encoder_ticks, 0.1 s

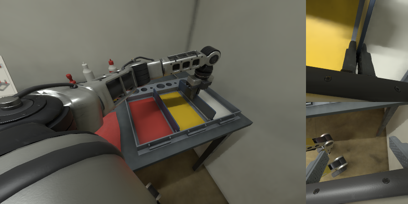R joints 82 67 -55 123 109 -82 -10, 378 -172 1046, 20 51 -84, 93 -36 0, 110. L joints 78 25 -70 65 71 -99 98, 567 183 884, 2 4 -100, 88 -48 0, 5. Torso joints 350. Base. Head 42 42. Camera 102 56 1230, 55 50 -67, 67 -74 0
2983,2806,1420,3447,3286,1116,1940,110,2937,2333,1254,2789,2861,919,3165,5,350,0,0,2048,2526,2526

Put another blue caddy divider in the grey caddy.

2983,2806,1420,3447,3286,1116,1939,110,2934,2333,1249,2796,2850,924,3172,0,350,0,0,2048,2525,2526
